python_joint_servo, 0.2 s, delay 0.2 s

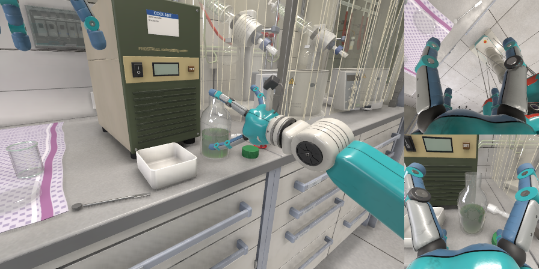R joints -4 20 3 119 8 -24 148, 514 -367 128, 100 2 0, 2 -72 -69, 126, tips 0 -89 113, 89 0 113, 0 89 113, -89 0 113. L joints 107 26 -71 82 -73 96 -10, 419 -12 274, 0 0 -100, 0 -100 0, 126, tips 0 73 123, 73 0 123, 0 -73 123, -73 0 123. Torso joints 512. Camera 154 -50 248, 79 -51 -33, -54 -84 0
right.servo_j([-0.068, 0.355, 0.048, 2.077, 0.135, -0.422, 2.576])
right.gripper.move(0.126)
right.move_thumb(0.000, -0.089, 0.113)
right.move_index(0.089, 0.000, 0.113)
right.move_middle(0.000, 0.089, 0.113)
right.move_ring(-0.089, 0.000, 0.113)
left.servo_j([1.859, 0.449, -1.243, 1.428, -1.271, 1.670, -0.179])
left.gripper.move(0.126)
left.move_thumb(0.000, 0.073, 0.123)
left.move_index(0.073, 0.000, 0.123)
left.move_middle(0.000, -0.073, 0.123)
left.move_ring(-0.073, 0.000, 0.123)
torso.move(0.512)

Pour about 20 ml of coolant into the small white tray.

right.servo_j([0.004, 0.331, 0.054, 2.003, 0.131, -0.429, 2.568])
